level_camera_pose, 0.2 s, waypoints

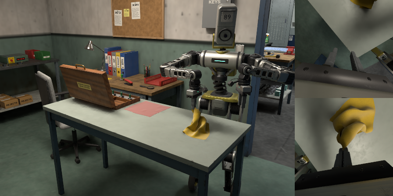R 285 553 1535, -1 100 0, -65 0 -76, 2. L 540 498 1415, 0 100 1, -1 -1 100, 40. Base. Camera 680, 0 30 95, 100 1 0
R571638634499600500435500424002 L635624604500600501499499600040 B500500500

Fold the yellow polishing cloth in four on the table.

R571626634500600500435500424001 L631624606491599504510497599040
